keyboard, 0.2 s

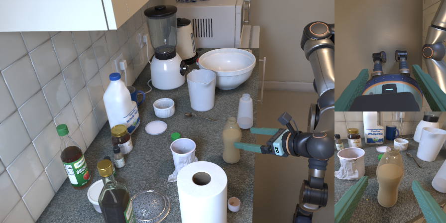R 183 618 746, -67 34 66, 70 0 71, 80. L 639 364 768, 0 100 0, -97 0 25, 80. Camera 736, -6 55 83, 99 10 0

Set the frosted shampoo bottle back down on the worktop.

R> d20 r9 s21
